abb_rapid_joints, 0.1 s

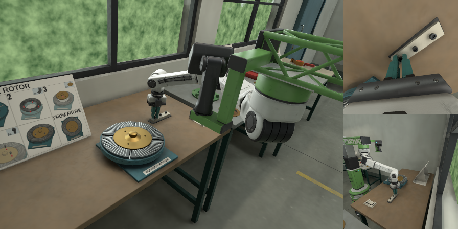R joints 41 92 -114 68 102 -69 -126, 956 -181 37, 0 0 -100, -49 -87 0, 12. Torso joints 414. Base. Camera 169 664 700, 54 -68 -49, -73 -67 13
MoveAbsJ [40.9,92.2,-114.0,68.0,101.9,-68.7,-126.4], vmax, fine, tool0;
g_MoveTo 12.3;
Set_torso [413.6];
Set_base [0.0,0.0,0.0];

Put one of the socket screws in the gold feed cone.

MoveAbsJ [40.9,92.3,-113.9,68.1,102.0,-68.8,-126.4], vmax, fine, tool0;
g_MoveTo 7.3;
Set_base [0.1,0.1,0.0];
